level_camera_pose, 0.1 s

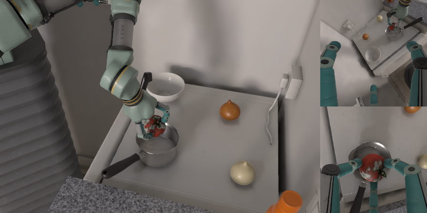R -25 661 647, 31 91 26, 65 0 -76, 55, tips 0 -36 146, 29 17 146, -32 19 147. L -198 387 946, 66 65 -38, -50 -1 -87, 142, tips 0 82 147, 71 -41 147, -71 -41 147. Camera 739, 0 68 74, 100 1 0
R494665412531591526565500424055t500500500i500500500m500500500 L450597486566565462450499413142t500500500i500500500m500500500

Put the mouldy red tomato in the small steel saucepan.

R494668412528593524565500424040t500510498i489494496m512493496 L450597486566565462450500413142
